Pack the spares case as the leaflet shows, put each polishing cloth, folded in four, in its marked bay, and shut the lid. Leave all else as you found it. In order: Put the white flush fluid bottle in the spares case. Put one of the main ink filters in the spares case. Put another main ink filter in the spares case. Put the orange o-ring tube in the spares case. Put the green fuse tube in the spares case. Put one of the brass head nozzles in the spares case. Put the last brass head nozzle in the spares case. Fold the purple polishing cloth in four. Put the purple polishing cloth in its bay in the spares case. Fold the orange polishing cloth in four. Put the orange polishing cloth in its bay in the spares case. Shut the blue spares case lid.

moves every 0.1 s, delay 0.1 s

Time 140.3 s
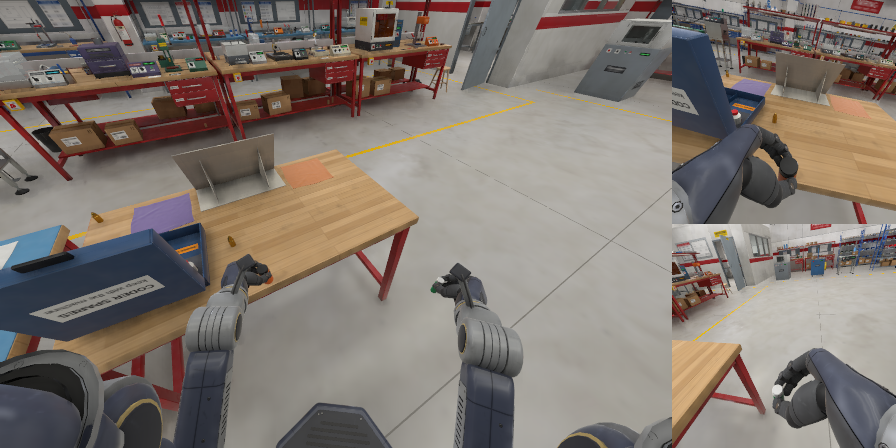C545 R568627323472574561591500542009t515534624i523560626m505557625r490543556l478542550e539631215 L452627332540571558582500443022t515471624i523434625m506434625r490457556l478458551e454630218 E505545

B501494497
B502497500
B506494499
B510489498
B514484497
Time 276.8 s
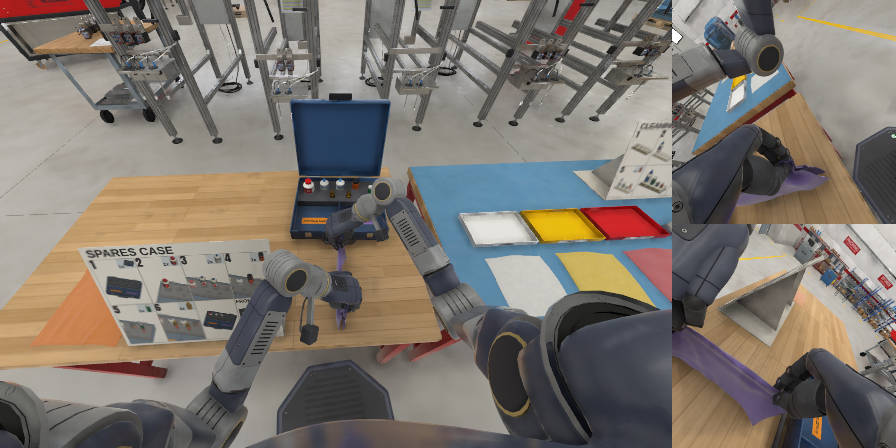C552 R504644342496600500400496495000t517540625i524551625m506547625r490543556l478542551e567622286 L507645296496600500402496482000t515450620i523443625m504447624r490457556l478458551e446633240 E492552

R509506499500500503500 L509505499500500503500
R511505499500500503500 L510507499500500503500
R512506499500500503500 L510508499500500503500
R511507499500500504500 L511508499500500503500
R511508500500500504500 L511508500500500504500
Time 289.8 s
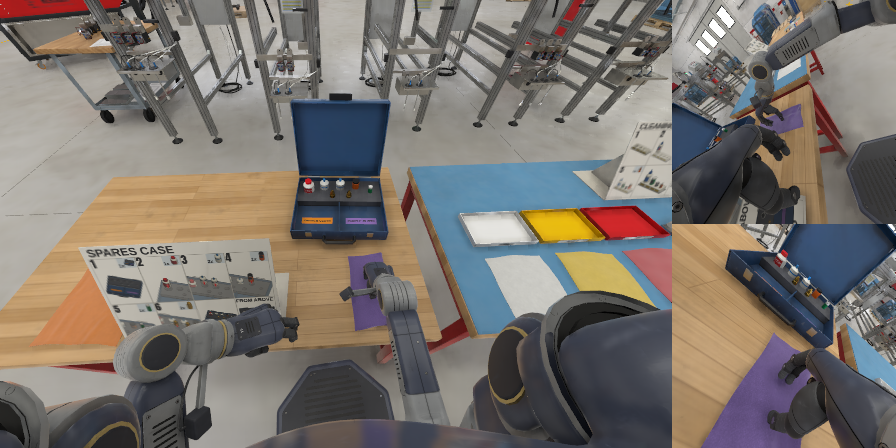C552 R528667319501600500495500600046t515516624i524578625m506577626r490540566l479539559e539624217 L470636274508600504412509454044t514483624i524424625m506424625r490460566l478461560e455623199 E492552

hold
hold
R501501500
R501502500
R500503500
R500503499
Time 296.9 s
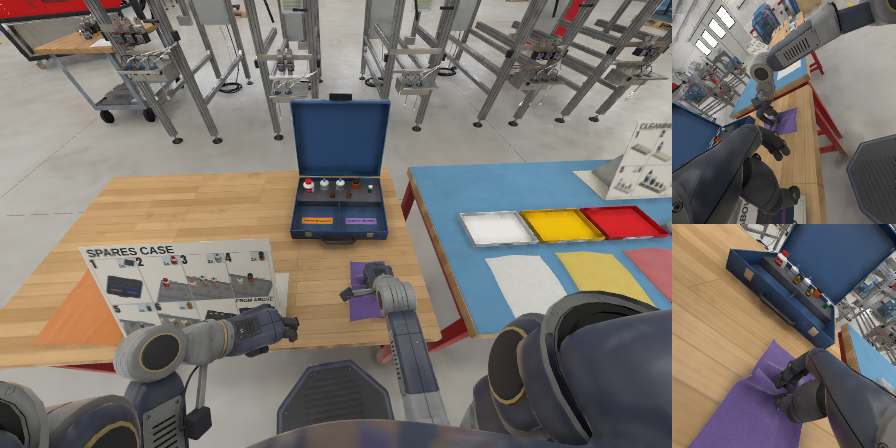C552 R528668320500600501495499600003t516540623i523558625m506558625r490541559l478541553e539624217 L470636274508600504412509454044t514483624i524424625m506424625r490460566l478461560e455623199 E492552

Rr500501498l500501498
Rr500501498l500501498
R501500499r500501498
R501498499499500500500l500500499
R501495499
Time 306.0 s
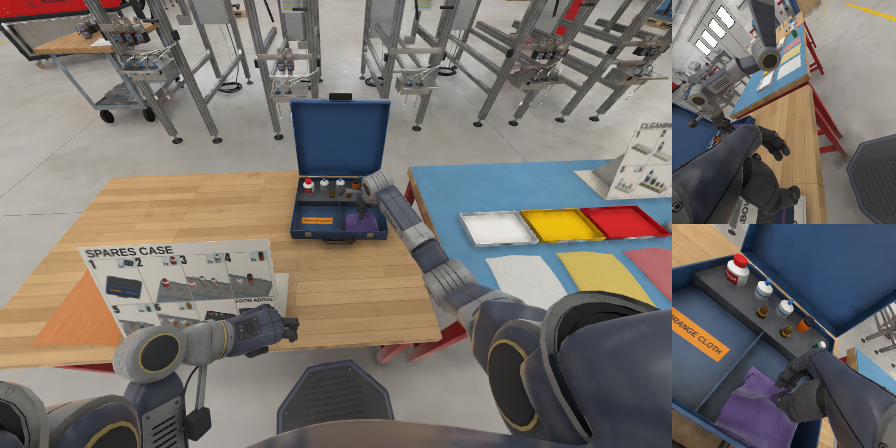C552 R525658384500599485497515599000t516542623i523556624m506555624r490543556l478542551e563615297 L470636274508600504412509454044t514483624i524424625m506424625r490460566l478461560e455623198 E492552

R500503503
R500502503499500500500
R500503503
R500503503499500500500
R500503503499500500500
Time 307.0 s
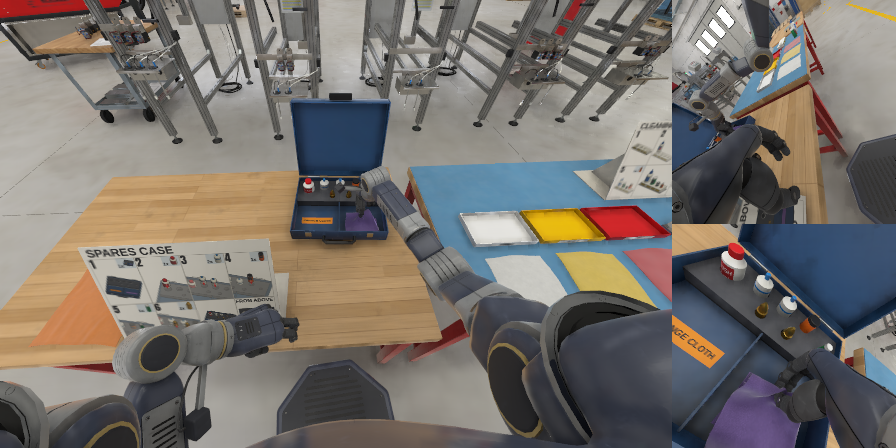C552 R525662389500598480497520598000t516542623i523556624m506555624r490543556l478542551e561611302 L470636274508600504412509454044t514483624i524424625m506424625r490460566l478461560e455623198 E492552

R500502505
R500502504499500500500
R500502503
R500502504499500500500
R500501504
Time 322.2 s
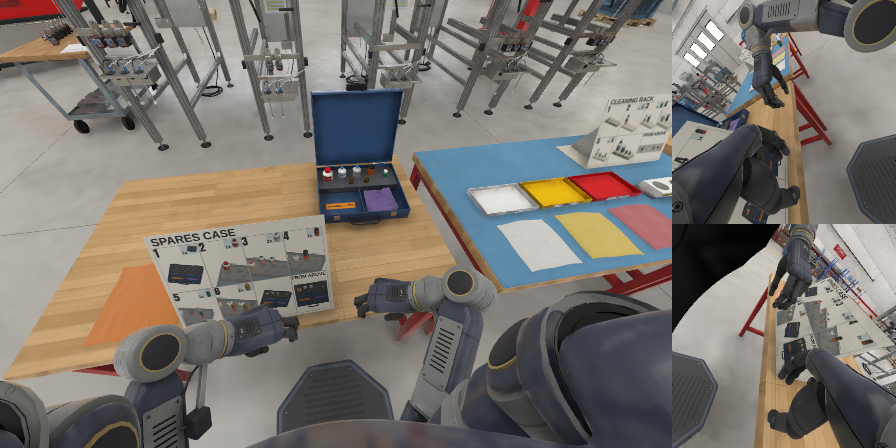C552 R526641291492600503403492521045t515517624i523577625m506577625r490540566l478539559e532626228 L470636275508600504412509454044t514483624i524424625m506424625r490460566l478461560e458623200 E492552

hold
B500505499
B500510499
B500518499
B500526499
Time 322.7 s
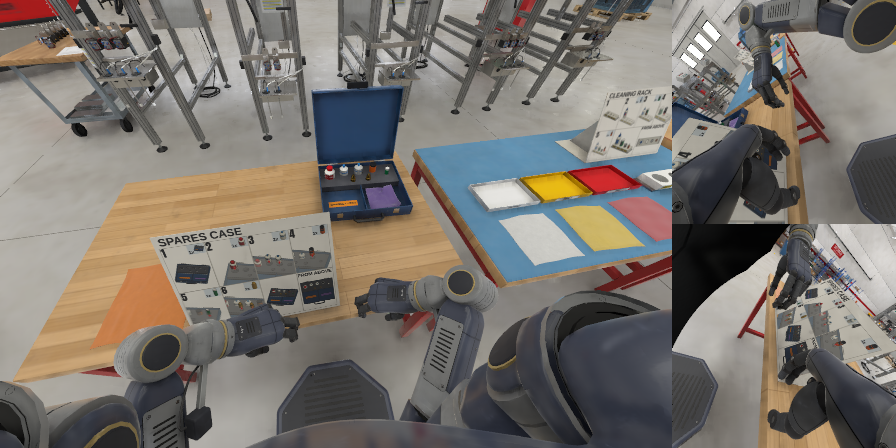C552 R525642290491600503403491521045t515517624i523577625m506577625r490540566l478539559e528626226 L469636274507600504412508454044t514483624i524424625m506424625r490460566l478461560e454623198 E492552

B499534498
B499541498
B499547497
B499552497
B499556497
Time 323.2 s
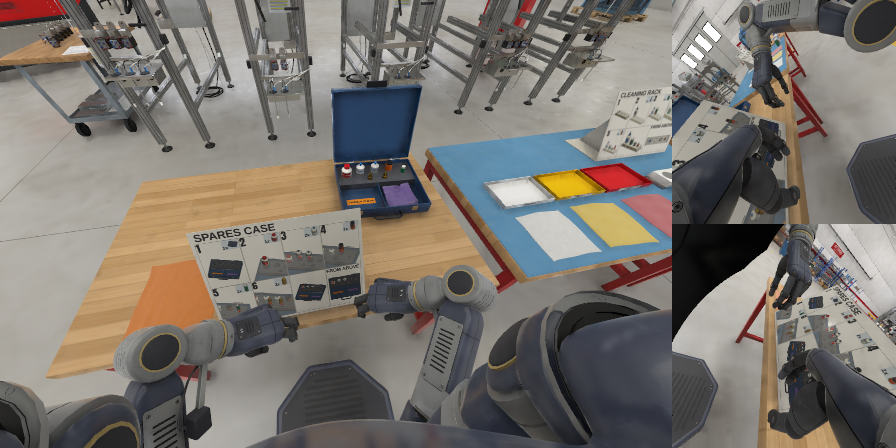C552 R526641290492600503403491521045t515517624i523577625m506577625r490540566l478539559e531626227 L469636274508600504412509454044t514483624i524424625m506424625r490460566l478461560e458623199 E492552

B499560497
B498563496
B498565496
B499567496
B499567496
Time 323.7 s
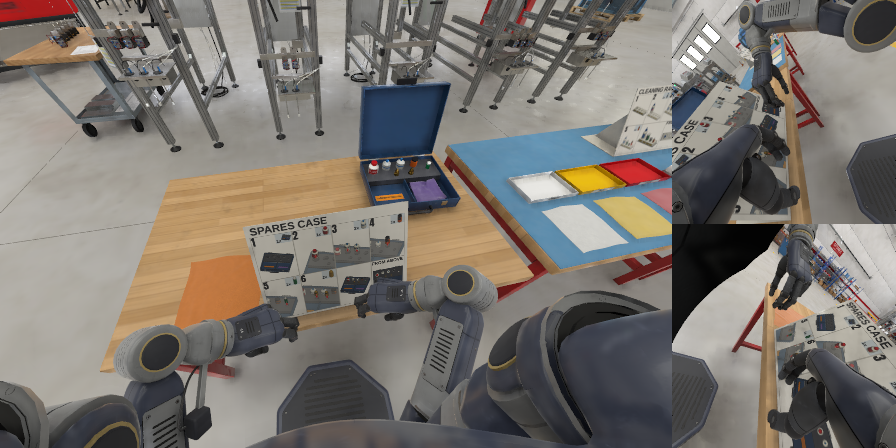C552 R526641290492600503403491521045t515517624i523577625m506577625r490540566l478539559e533626227 L470636274508600504412509454044t514483624i524424625m506424625r490460566l478461560e459623199 E492552

B499567496
B499566496
B499563497
B499560497
B499556497
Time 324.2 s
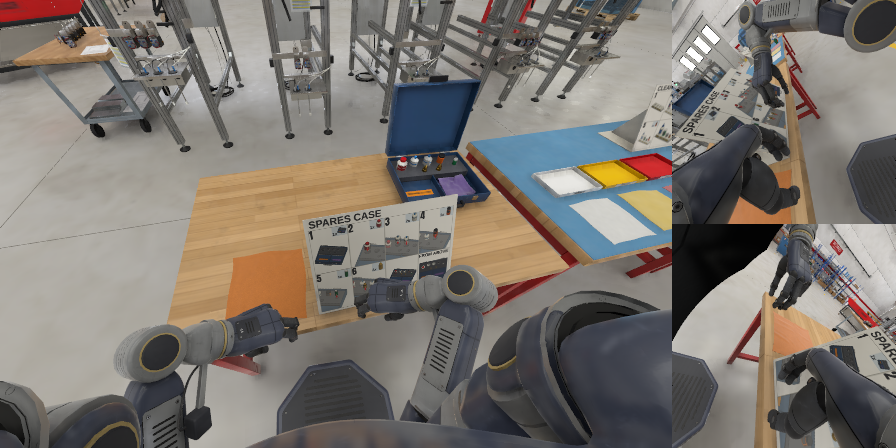C552 R526641290492600503403492521045t515517624i523577625m506577625r490540566l478539559e533626227 L470636274508600504412509454044t514483624i524424625m506424625r490460566l478461560e459623199 E492552

B499551497
B499545497
B499540497
B499533498
B499526499
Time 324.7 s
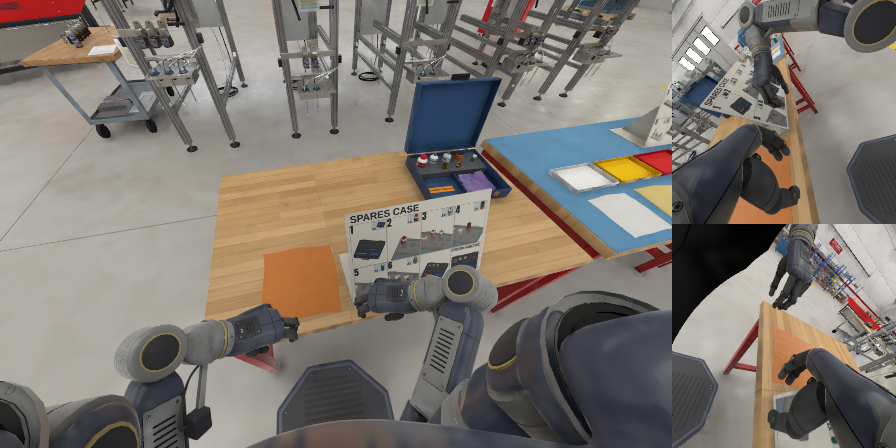C552 R526641290492600503403492521045t515517624i523577625m506577625r490540566l478539559e532626227 L470636274508600504412509454044t514483624i524424625m506424625r490460566l478461560e458623199 E492552

B499519499
B500511499
hold
hold
hold
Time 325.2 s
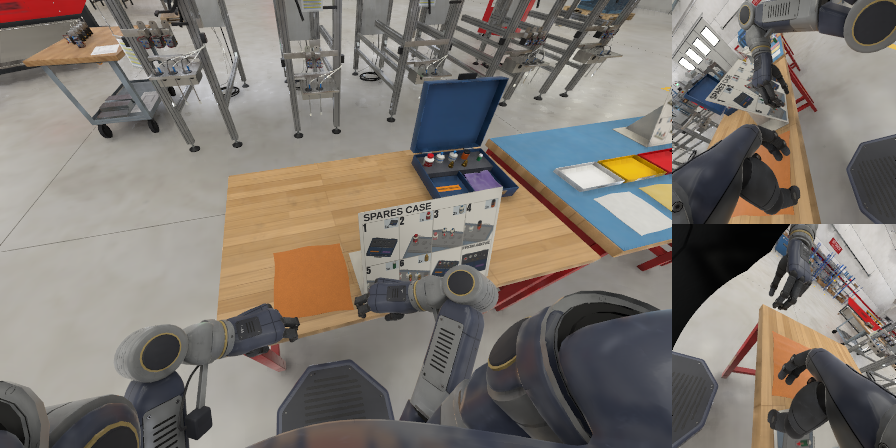C552 R526641290492600503403492521045t515517624i523577625m506577625r490540566l478539559e530626227 L470636274508600504412509454044t514483624i524424625m506424625r490460566l478461560e456623199 E492552

hold
hold
R497500499 L497501513500501500500
R496500500500499500500 L496503528500502501500
R495501501 L496504533499503501500
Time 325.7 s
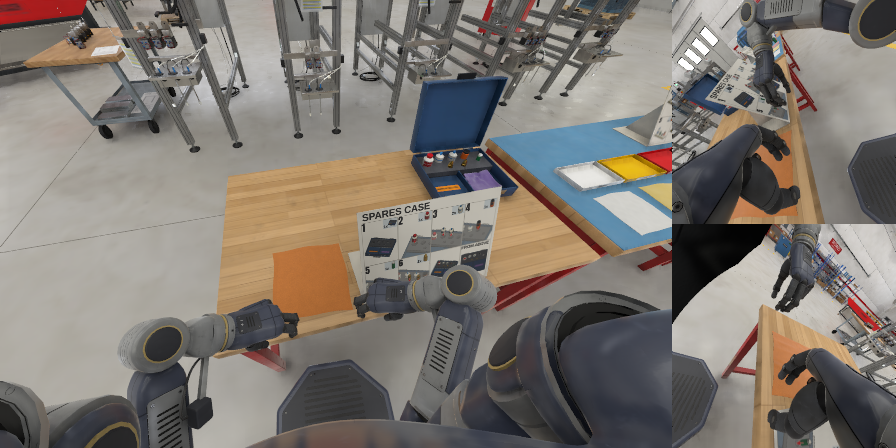C552 R525641291492600503403491521045t515517624i523577625m506577625r490540566l478539559e529626227 L469636279508600504411509455044t514483624i524424625m506424625r490460566l478461560e454625202 E492552

R495502501 L497504531499503501500
R494502500500499499500 L498504529500503501500
R493501500 L498504528500503501500
R493501500500499500500 L498504528500503501500
R492502501 L499504527500503501500
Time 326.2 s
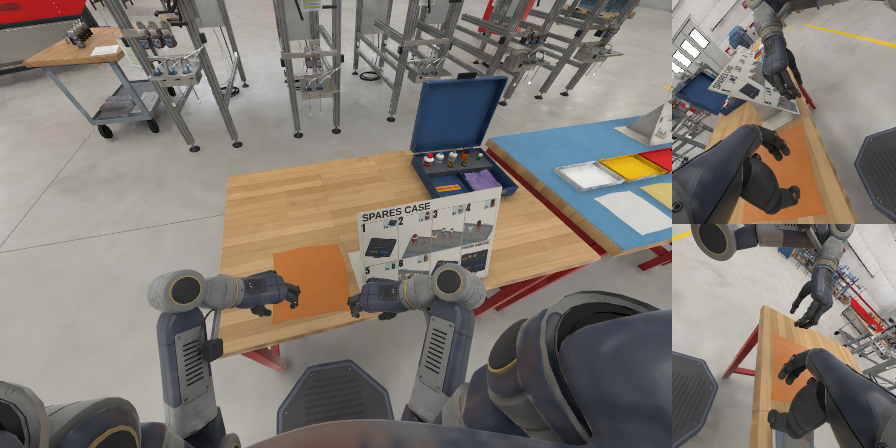C552 R522642291493600502402492519045t515517624i523577625m506577625r490540566l478539559e530625225 L467639295506600502409506460044t514483624i524424625m506424625r490460566l478461560e450633225 E492552

R491502501500499500500 L500505527500502501500
R491502500 L499507526500502501500
R492502500500499499500 L499507525500503501500
R491502501500498499500 L500506524501503501500
R489502502500498499500 L501505524501503501500
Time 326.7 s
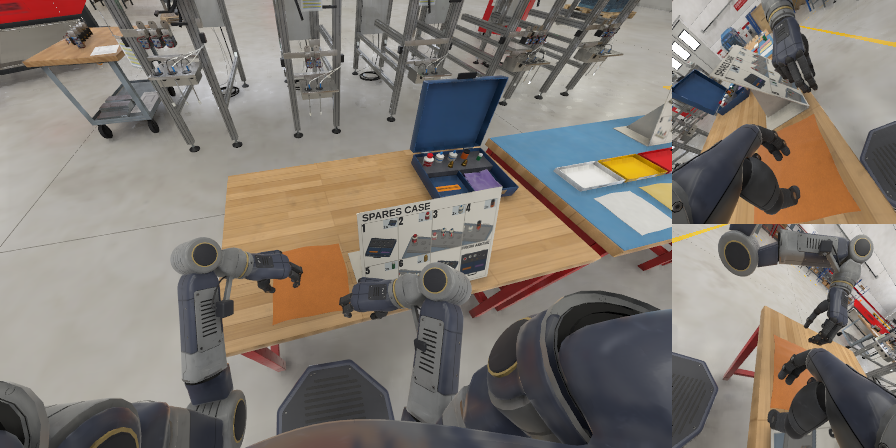C552 R517644292494600502402494517045t515517624i523577625m506577625r490540566l478539559e531625223 L467642310504600500407504465044t514483624i524424625m506424625r490460566l478461560e448633240 E492552

R487503502500498499500 L502506525500503501500
R485504502500498500500 L502506525500502501500
R484504502500498500500 L503505524500502501500
R483505502500498499500e504502503 L504504524501503501500
R482505503500498499500e505503505 L505505524501503501500
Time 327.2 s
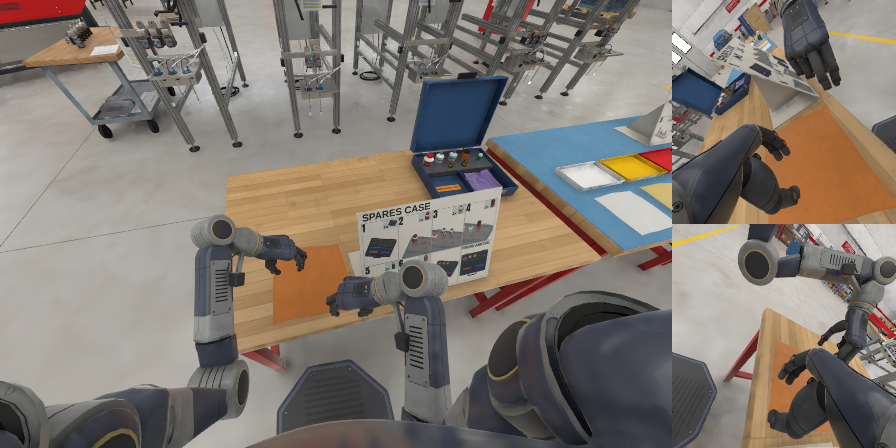C552 R509646293495600501401495513045t515517624i523577625m506577625r490540566l478539559e535627224 L468646324502600500405502470044t514483624i524424625m506424625r490460566l478461560e447631252 E492552

R481505504500498499500e508504507 L506506523500503500500
R481506505500498500500 L507506521500503500500
R483506505500498500500 L506507520501503501500
R484507505501498499500 L506507519501502501500
R484507504501498499500 L506507517500502501500
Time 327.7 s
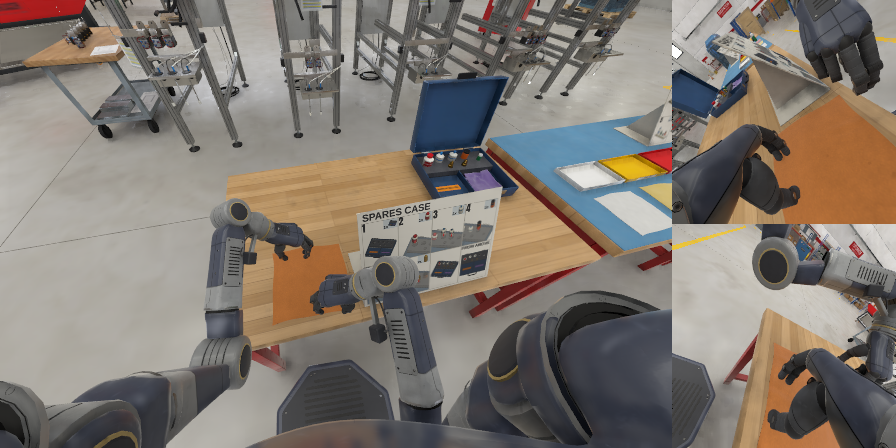C552 R499650296497600500400497509045t515517624i523577625m506577625r490540566l478539559e539629228 L471650337501600500403501475044t514483624i524424625m506424625r490460566l478461560e446628263 E492552

R485507504500498500500 L506507515500503501500
R487507505500497500500 L505507512
R489507505 L504507510501502500500
R490508504500498500500 L504507508
R491508504500498500500 L503506507500501500500
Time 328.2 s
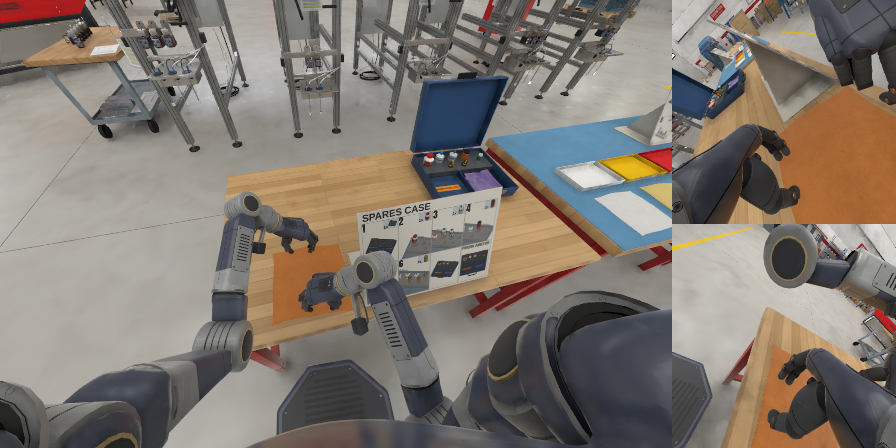C552 R491654299499600500400499505045t515517624i523577625m506577625r490540566l478539559e547632236 L473654345500600500402500480044t514483624i524424625m506424625r490460566l478461560e446625270 E492552

R492507504501498500500 L502506507500501500500
R492507503501498500500 L503506507
R493507504500498500500 L503506506501501500500
R493506504500498500500 L502507505
R493507504500498500500e521499526 L502508505
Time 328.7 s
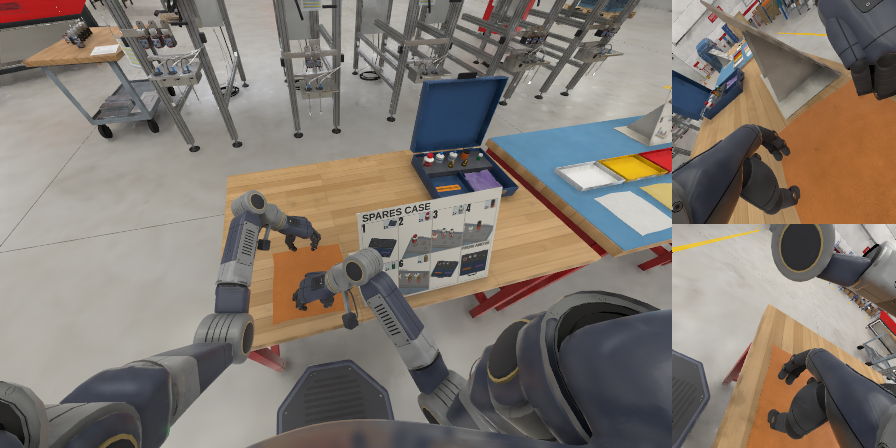C552 R487658302500600500400500500045t515517624i523577625m506577625r490540566l478539559e555633246 L475658349500600500402500481044t514483624i524424625m506424625r490460566l478461560e447623273 E492552

R493507504500498500500 L503507503500501500500
R494508505500498500500 L503507502
R495507504500498500500 L502507501
R497504502
hold
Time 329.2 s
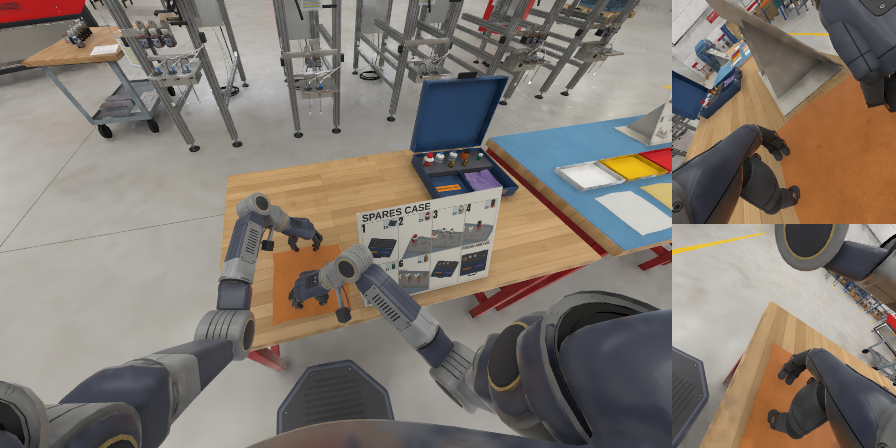C552 R483662304500600500400500496045t515517624i523577625m506577625r490540566l478539559e563632258 L476662350500600499402500482044t514483624i524424625m506424625r490460566l478461560e447622274 E492552

hold
hold
hold
R502506499 L502507498500501500500
R504511498501500500500 L503514498
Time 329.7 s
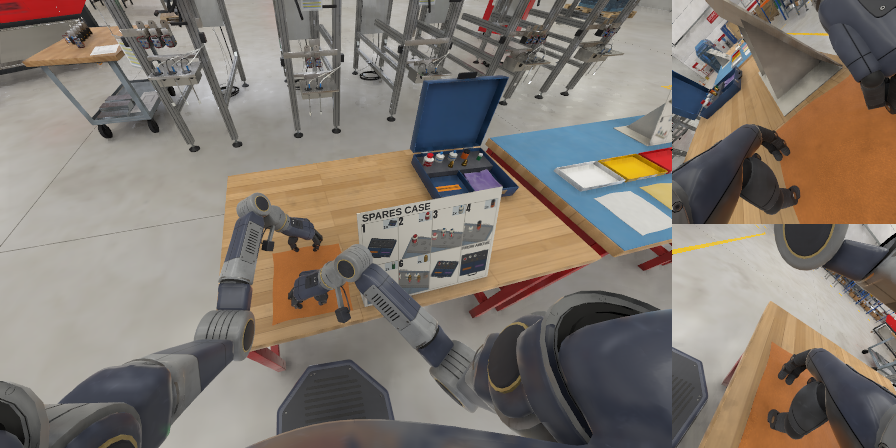C552 R483663304500600500400500497045t515517624i523577625m506577625r490540566l478539559e564632259 L476662351500600500402500482044t514483624i524424625m506424625r490460566l478461560e447622274 E492552

R503511498 L503513498
R502507499 L501508499
R501504499 L500504499
hold
hold
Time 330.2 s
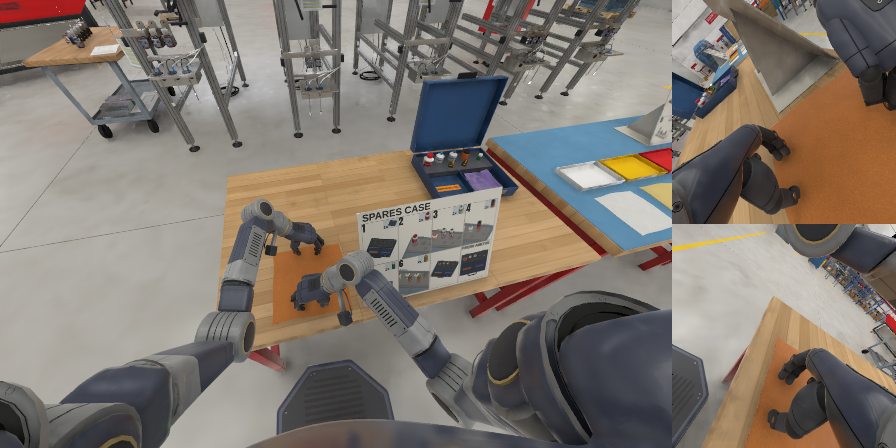C552 R484667304500600501400500497045t515517624i523577625m506577625r490540566l478539559e561633253 L477668350500600500401500483044t514483624i524424625m506424625r490460566l478461560e447623274 E492552

hold
hold
hold
R501499499
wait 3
R501501498 L500501499
R501502498 L500502499
R500503499 L500502499
R500503499 L500502499
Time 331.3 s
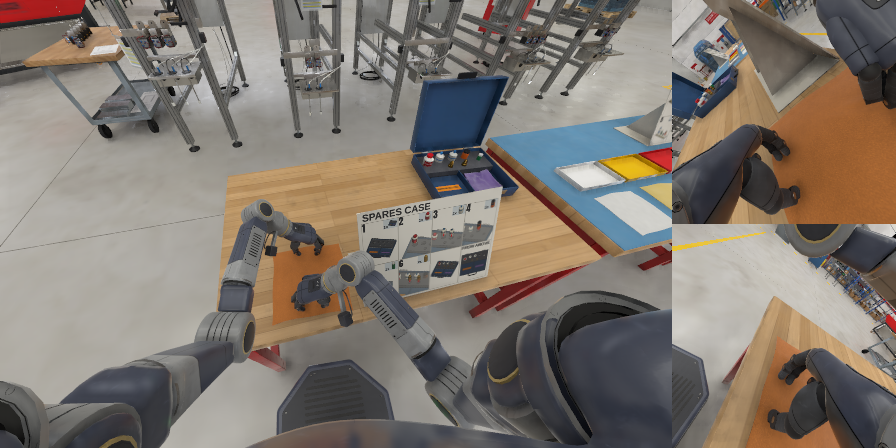C552 R485667304500600501400500497045t515517624i523577625m506577625r490540566l478539559e560633252 L477668350500600500401500483044t514483624i524424625m506424625r490460566l478461560e447623274 E492552

R500503499 L500503500
R500502499 L500504499
R500503499
L500503499i500499500m500499501
Ri501500500 Lt501500500
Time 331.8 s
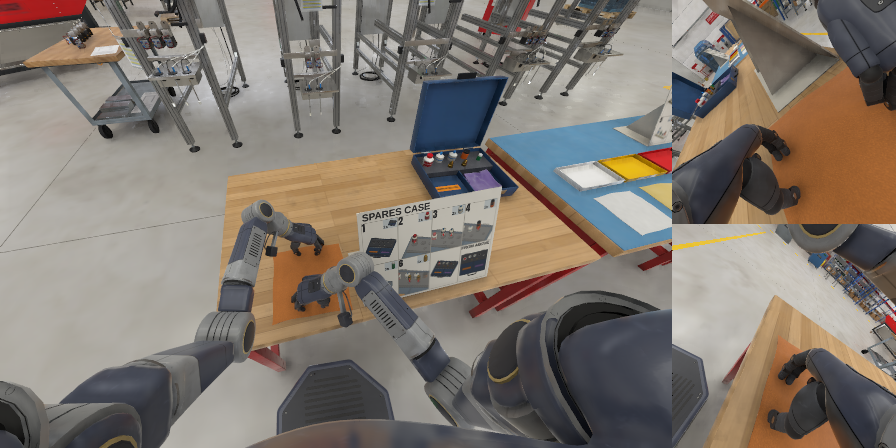C552 R484669304500600501400500497045t515517624i523576625m506576625r490540566l478539559e559633252 L477669351500600500401500483044t515483624i524424625m506424625r490460566l478461560e447623274 E492552

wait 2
Rt500505500i500496500m500495500 Lt500495500i500504500m500505500
hold
Rt500508500i500493500m500493500 Lt500492500i500507500m500504500
R501502499i500498500m500498500r500500499 Lt500493499i500502500m500502499r500500499l501500499
Rt501513498i499495500m500495499r500500497l501500497 L500502499t501486497i499505499m500505498r500500497l501500497
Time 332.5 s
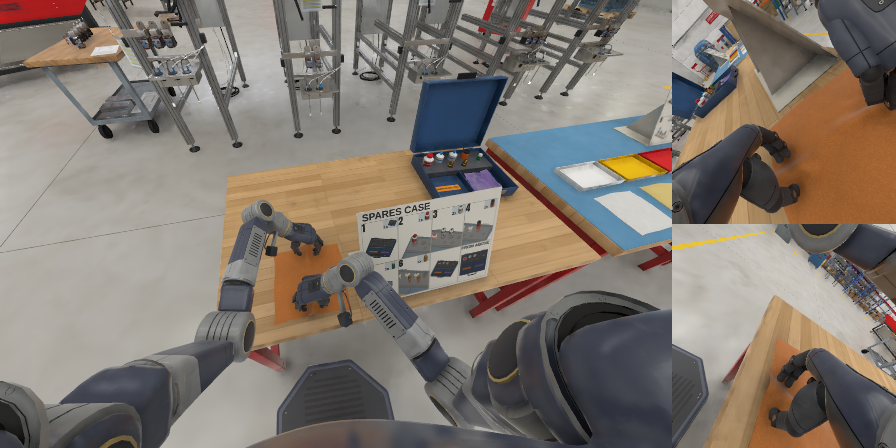C552 R485668304500600501400500497035t514521624i524571625m506571625r490540566l478539559e559633252 L477669351500600500401500483036t515480624i524429625m507428625r490460566l478461560e447623274 E492552

Rt502517496i499492499m500493498 Lt501482496i499507499m499508498
Rt502515497m500493498r500500497 Li499507499r500500497l501500497
Rt501510497i500492498m500494498r500500497l501500498 L500502498t500492498i500506499m500505499r500500497l501500497
Rt500506499i500494499m500495499l501501498 L500502498t500495499i500505499m500505499
R500501499t500504499r500500497l500500498 Li500505500m500504500r500500497l500500498
